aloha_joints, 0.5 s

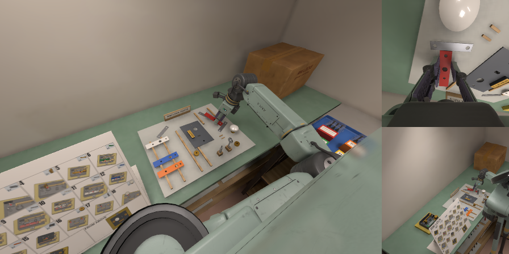R joints 102 90 -84 94 -80 81 -36, 597 -419 36, 27 12 -96, -45 89 -1, 24. Torso joints 615. Base. Head -30 48. Camera 224 -39 543, 58 -34 -74, -50 -87 0
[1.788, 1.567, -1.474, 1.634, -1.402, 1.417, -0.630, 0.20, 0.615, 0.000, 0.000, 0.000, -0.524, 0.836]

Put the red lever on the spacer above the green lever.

[1.776, 1.585, -1.454, 1.630, -1.377, 1.460, -0.733, 0.13, 0.615, 0.000, 0.000, 0.000, -0.524, 0.836]
